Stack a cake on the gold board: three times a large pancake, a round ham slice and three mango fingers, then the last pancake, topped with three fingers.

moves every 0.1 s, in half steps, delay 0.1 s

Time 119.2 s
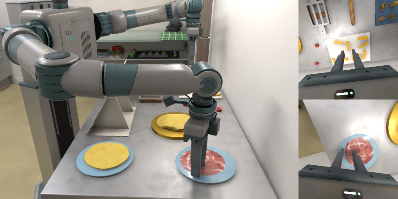C523 R533616395501600503547497588036e446545398 L552586557500600500509500600031e534531639

hold
R498502501500500500497
R499502503
R500502504500500500497
hold
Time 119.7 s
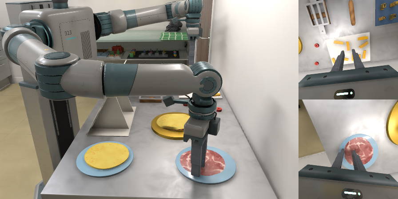C523 R533616395501600503546497589030e447545398 L552586557500600500509500600031e534531639

R500502504502500499497
R500502504
R500502504502502499497
R500502504
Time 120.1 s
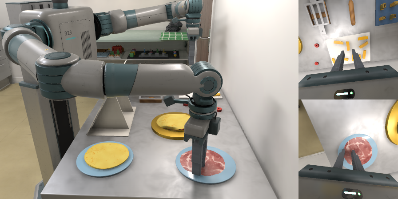C523 R533616396501600503546496588027e447545398 L552586557500600500509500600031e534531639

R500502504500500500497
R500502504
R498502505500500500497
R498502505
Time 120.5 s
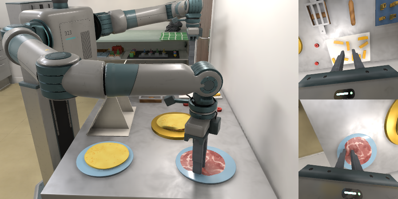C523 R534616396502600504547496588021e447546398 L552586557500600500509500600031e534531639

R500502504502500499497
R500502504
R500502504502500499497
R500502506
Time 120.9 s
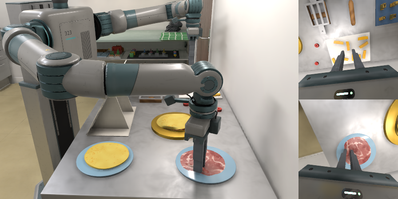C523 R534616397502600504547496588015e447546398 L552586557500600500509500600031e534531639

R500502504500500500497
R500502506
R500502504502500499497
R498502505
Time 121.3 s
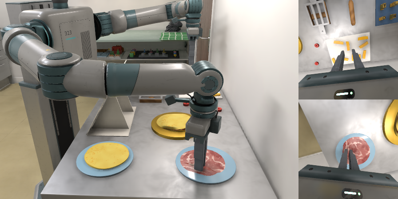C523 R534616398502600504547495588008e447546399 L552586557500600500509500600031e534531639

R498502505
hold
R499502503
hold
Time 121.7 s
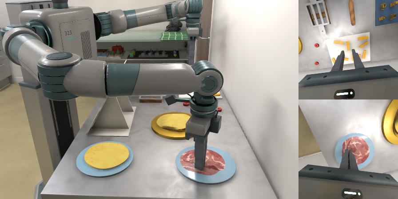C523 R535616399502600505547494588003e447546399 L552586557500600500509500600031e534531639

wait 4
R496498502
R496492502498500501500
R497484503
R500474504496500502500
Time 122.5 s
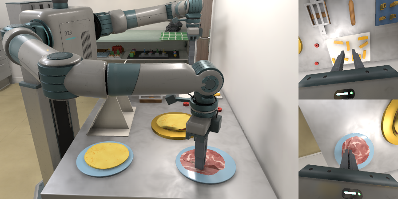C523 R535616399502600505547495588003e448546399 L552586557500600500509500600031e534531639

R500464506494500502500
R501458508494500502500
R503454512494500502500
R504450514494500502500
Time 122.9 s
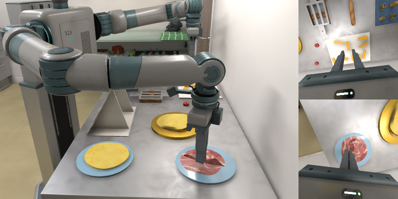C523 R535611400501600502547498588003e449543399 L552586557500600500509500600031e534531639

R504448516
R506446515
R504452514
R504456514
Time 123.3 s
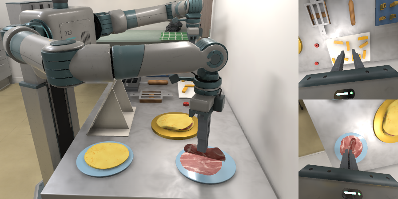C523 R536603402500600500547500588003e450539401 L552586557500600500509500600031e534531639

R502466510
R501476508
R500484504
hold
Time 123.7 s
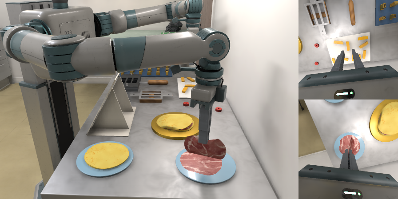C523 R537598404500600500547500588003e451536402 L552586557500600500509500600031e534531639

hold
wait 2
R498492501
R497484503
R498474505
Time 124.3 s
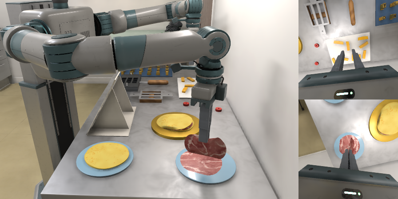C523 R537597404500600500547500588003e452535402 L552586557500600500509500600031e534531639

R498464510
R497454514
R498446520
R494442533
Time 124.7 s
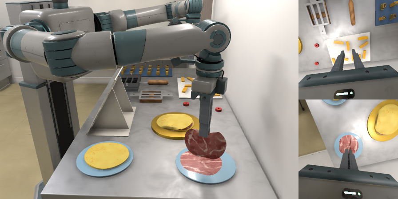C523 R537593405500600500547500588003e452533403 L552586557500600500509500600031e534531639

R491442545
R486452560e503472507
R484464570
R481478578
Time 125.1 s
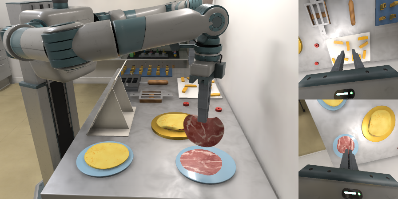C523 R537584411500600500547500588003e452528403 L552586557500600500509500600031e534531639

R478486581
R478490583
R477492584
R477494584
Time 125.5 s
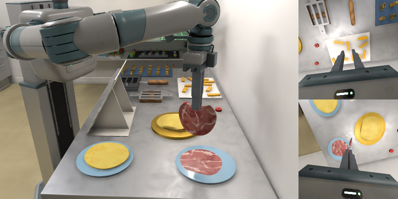C523 R534581424500600499547500588003e452526403 L552586557500600500509500600031e534531639

R477494584
R478494583
R478494583
R481494584
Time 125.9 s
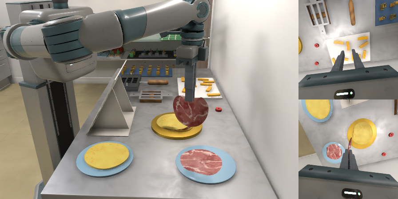C523 R531581437500600500547500588003e453525404 L552586557500600500509500600031e534531639

R482496586
R486498584
R488500585
R493502586
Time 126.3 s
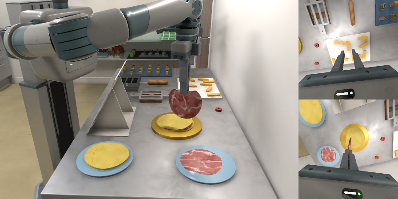C523 R528580452500600500547500588003e457525408 L552586557500600500509500600031e534531639

R496506584e535496537
R503508584
R507510579
R512510571
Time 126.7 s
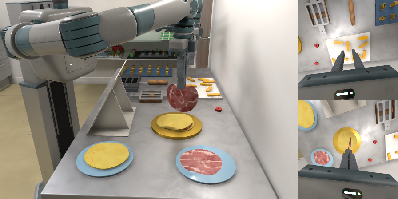C523 R528581463500600500547500588003e461524413 L552586557500600500509500600031e534531639

R512512560
R512510545
R507508532
R503502518
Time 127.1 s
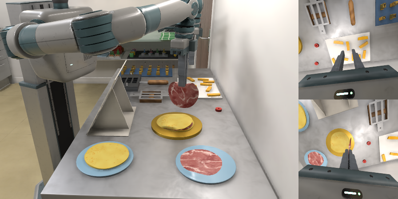C523 R531583474500600500547500588003e467524420 L552586557500600500509500600031e534531639

R499500509
hold
hold
hold
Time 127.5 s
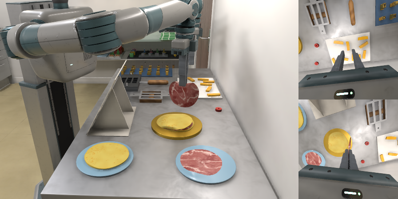C523 R531584476500600500547500588003e468525420 L552586557500600500509500600031e534531639

hold
hold
hold
hold
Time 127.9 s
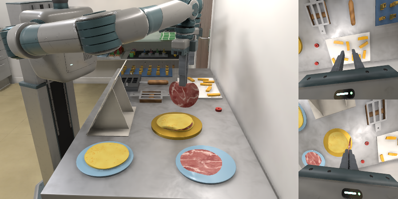C523 R532584476500600500547500588003e468525420 L552586557500600500509500600031e534531639

hold
hold
R497498499
hold
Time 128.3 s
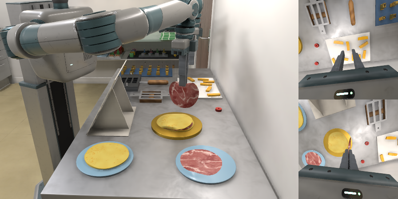C523 R531584476500600500547500588003e468525420 L552586557500600500509500600031e534531639

hold
R495502498
R492508497
R488516497
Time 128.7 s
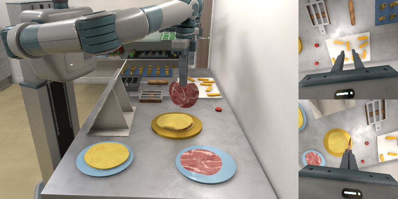C523 R532584476500600500547500588003e468525420 L552586557500600500509500600031e534531639

R484522494
R482526488
R482528484
R482528477
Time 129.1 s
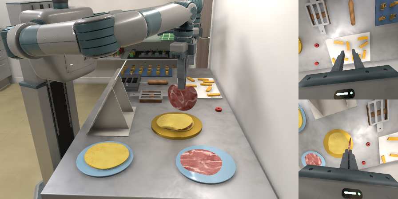C523 R530587475500600500547500588003e467527419 L552586557500600500509500600031e534531639

R483528475
R484526472496500502500
R482526473494500502500
R481526471492500506500
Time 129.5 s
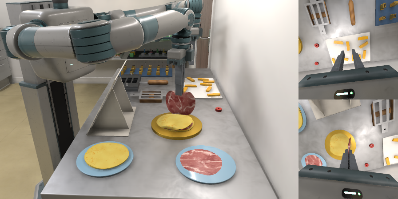C523 R527592471500600499547501588003e464530415 L552586557500600500509500600031e534531639

R481526471492500506500
R481526471492500506500
R484528472491500504500
R483528470491500504500
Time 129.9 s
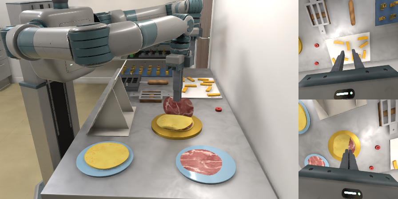C523 R525596467497600495547505588003e463531414 L552586557500600500509500600031e534531639

R483528470491500504500
R481526471489500505500
R481526471487500505500
R481526471482500510500
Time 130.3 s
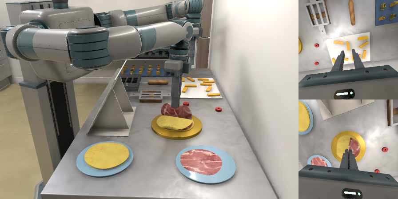C523 R523601463495599490547511588003e463533413 L552586557500600500509500600031e534531639

R481526471480500510500
R484524472479500511500
R485520474480500510500
R487516479484500509500
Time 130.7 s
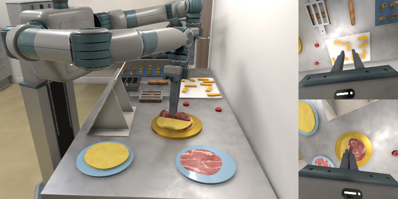C523 R520605458490598481546522586003e464533414 L552586557500600500509500600031e534531639

R489512485487500505500
hold
R496502495
R497498497498500501500
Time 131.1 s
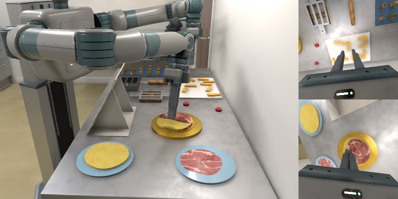C523 R519608456486595473545530584003e466534417 L552586557500600500509500600031e534531639

hold
R497498499
hold
R497498499500500500525
hold
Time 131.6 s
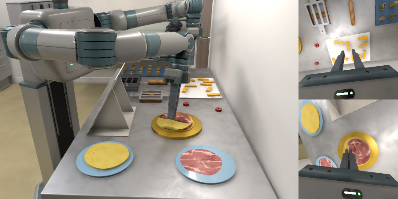C523 R519608455486595473545531584003e466533417 L552586557500600500509500600031e534531639

hold
hold
hold
R497494497502500499500
R494488496506500498500
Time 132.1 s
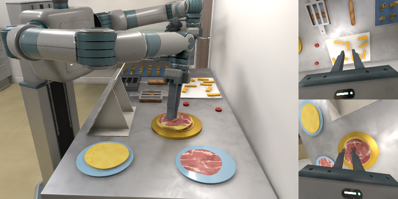C523 R519608455485595473545531584028e466533417 L552586557500600500509500600031e534531639

R492480492508500494500
R491474489512500493500
R491468484514500492500
R490466482516500491500
